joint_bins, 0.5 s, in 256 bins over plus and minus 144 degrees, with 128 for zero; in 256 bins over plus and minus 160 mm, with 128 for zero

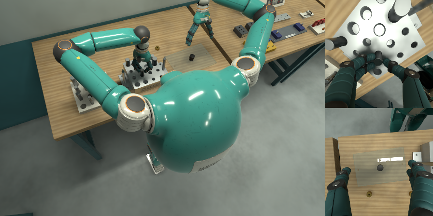R joints 85 73 -64 103 114 -107 -37, 371 -273 1048, -34 1 -94, 2 100 0, 126, tips 0 -75 146, 12 74 147, -12 74 147. L joints 94 50 -77 120 -86 84 -45, 348 75 969, 0 0 -100, -70 -71 0, 16, tips 0 17 145, 12 -16 147, -12 -16 147. Torso joints 486. Base. Camera -236 296 1771, 37 -25 -89, -41 -91 8

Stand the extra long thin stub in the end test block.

128 128 128 128 128 128 128 255 128 128 128 128 128 128 128 128 128 132 138 133 130 137 132 122 48 128 130 129 128 126 129 128 126 129 128 128 128 128
